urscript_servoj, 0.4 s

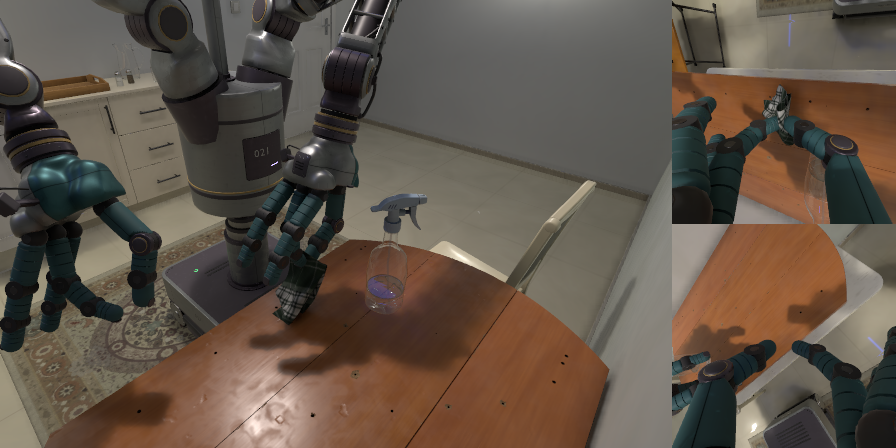R joints 86 30 43 121 30 -1 43, 577 -608 931, 60 1 -80, -55 -72 -43, 26, tips 0 -28 232, 37 164 207, 0 26 235, -37 164 207. L joints -7 67 31 87 -49 40 -27, 662 -294 894, 1 -33 -94, -1 94 -33, 0, tips 0 14 232, 37 -124 233, 0 -14 235, -37 -124 232. Torso joints 119. Camera 1115 -720 1354, -56 64 -53, 74 67 2
servoj([1.5016, 0.5242, 0.7525, 2.1050, 0.5226, -0.0196, 0.7554]) # right
rq_move(222) # right
set_thumb([0.000, -0.028, 0.232]) # right
set_index([0.037, 0.164, 0.207]) # right
set_middle([0.000, 0.026, 0.235]) # right
set_ring([-0.037, 0.164, 0.207]) # right
servoj([-0.1306, 1.1708, 0.5477, 1.5144, -0.8574, 0.7029, -0.4754]) # left
rq_move(255) # left
set_thumb([0.000, 0.014, 0.232]) # left
set_index([0.037, -0.124, 0.233]) # left
set_middle([0.000, -0.014, 0.235]) # left
set_ring([-0.037, -0.124, 0.232]) # left
set_torso([0.119])

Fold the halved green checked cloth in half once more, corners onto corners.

servoj([1.7622, 0.7084, 1.0252, 2.2211, 0.3097, -0.1888, 0.6703]) # right
set_middle([0.000, 0.026, 0.234]) # right
set_ring([-0.037, 0.165, 0.207]) # right
servoj([-0.1396, 1.1522, 0.5522, 1.5126, -0.8466, 0.7322, -0.4740]) # left
set_thumb([0.000, 0.000, 0.226]) # left
set_middle([0.000, 0.008, 0.225]) # left
set_ring([-0.037, -0.124, 0.233]) # left
set_torso([0.120])
